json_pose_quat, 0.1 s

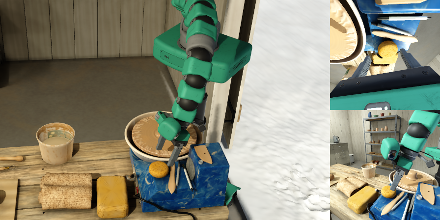R 672 254 185, 28 -15 -95, 53 85 2, 83. Camera 1834 923 1295, -71 -42 -57, -55 83 7
{"arm": {"position": [0.672, 0.254, 0.185], "rotation": [0.157, 0.273, 0.948, -0.034], "gripper": 0.083}}

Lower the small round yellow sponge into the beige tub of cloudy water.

{"arm": {"position": [0.675, 0.254, 0.182]}}
